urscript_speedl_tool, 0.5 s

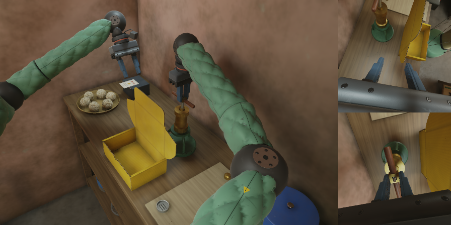R 68 549 846, 0 100 0, -79 0 -61, 21. L -141 509 962, 32 85 -41, -79 0 -61, 50. Base. Camera 804, 2 59 80, 100 -3 0

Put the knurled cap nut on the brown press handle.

speedl(in_tool([0.004, -0.004, -0.036, 0.00, 0.00, 0.02]), a=5) # right
rq_move(164) # right
speedl(in_tool([0.028, -0.071, 0.041, -0.16, 0.27, 0.23]), a=5) # left
rq_move(140) # left
set_base([0.000, 0.000, 0.000])
